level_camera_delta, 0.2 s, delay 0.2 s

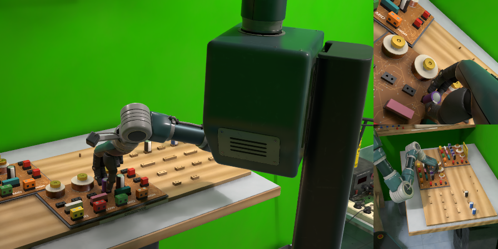R -174 654 1266, -2 100 1, -61 -2 79, 14, tips 16 32 124, 24 61 125, 6 61 125, -10 43 56, -22 42 51. Base. Camera 705, 2 36 93, 100 -4 0

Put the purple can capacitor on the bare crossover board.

R501490501500500499506t500496500i500503500m501502500r500500500l501499501 B500500500
